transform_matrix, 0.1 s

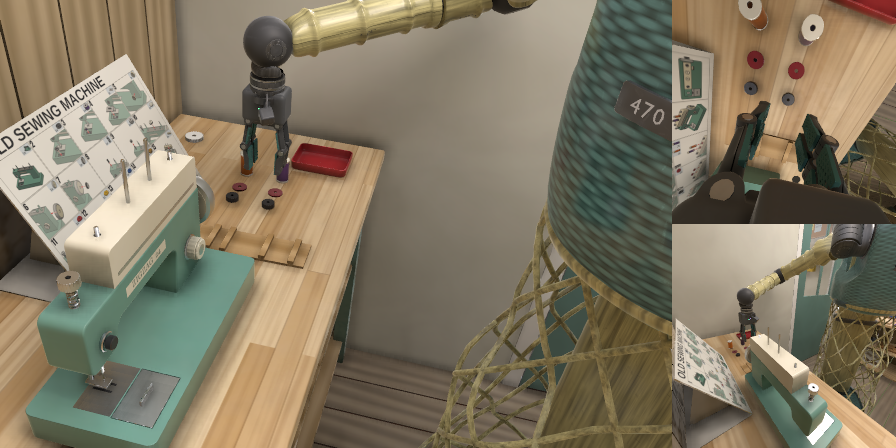R 255 -677 120, 0 0 -100, -78 63 0, 47. Base. Camera 634 266 694, -41 -70 -58, -89 45 9
matrix: -0.631 -0.776 0.004 0.255 -0.776 0.631 0.000 -0.677 -0.002 -0.003 -1.000 0.120; gripper: 0.047
base: 0.000 0.000 0.000

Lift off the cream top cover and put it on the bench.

matrix: -0.631 -0.776 -0.005 0.275 -0.776 0.631 0.001 -0.665 0.002 0.004 -1.000 0.157; gripper: 0.054
